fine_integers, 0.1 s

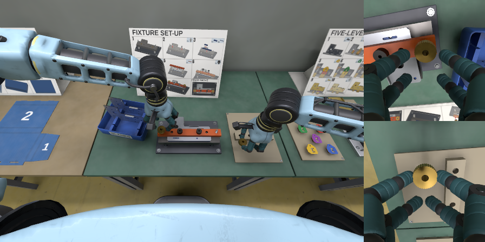R 343 -248 75, 0 0 -100, 100 -7 0, 24, tips 18 -19 130, 19 21 132, -19 9 128, -19 -10 128. L 397 71 123, 0 0 -100, 18 98 0, 35, tips 19 25 131, 19 -25 132, -19 -25 131, -19 26 131. Base. Head 0 58. Camera 122 -1 583, 53 0 -85, 0 -100 0
34265,-24754,7545,22917,21459,-24,2416,1841,-1932,13044,1857,2104,13162,-1857,874,12804,-1857,-989,12766,39730,7074,12325,2767,31271,53,3462,1859,2544,13144,1857,-2538,13153,-1857,-2501,13148,-1857,2551,13136,0,0,0,11,10150

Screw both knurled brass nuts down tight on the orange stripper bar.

34559,-23513,8586,18405,25447,-19,927,1842,-1191,12837,1857,845,12774,-1857,849,12767,-1857,-956,12752,39735,7068,12336,2780,31259,32,3468,1859,2548,13140,1857,-2545,13147,-1857,-2510,13142,-1857,2562,13131,-12,-12,-1,11,10150
